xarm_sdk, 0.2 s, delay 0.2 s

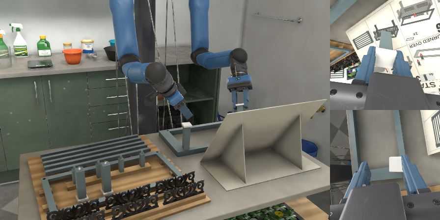R 494 -149 1041, -9 64 -77, 96 -15 -24, 56. L 556 87 1037, 54 -37 -76, 77 57 27, 33. Base. Camera 1412 -826 1492, -78 50 -37, 53 85 2
right.set_servo_cartesian([493.7, -148.9, 1040.7, -162.9, -36.7, 71.0])
right.set_gripper_position(505)
left.set_servo_cartesian([556.0, 86.9, 1037.4, 160.4, 36.2, 114.6])
left.set_gripper_position(301)
base.move(0.0, 0.0, 0.0)

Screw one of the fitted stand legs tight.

right.set_servo_cartesian([497.6, -145.1, 1029.2, -179.9, -27.2, 104.3])
left.set_servo_cartesian([558.6, 156.1, 1022.6, 175.4, 18.9, 142.2])
left.set_gripper_position(216)
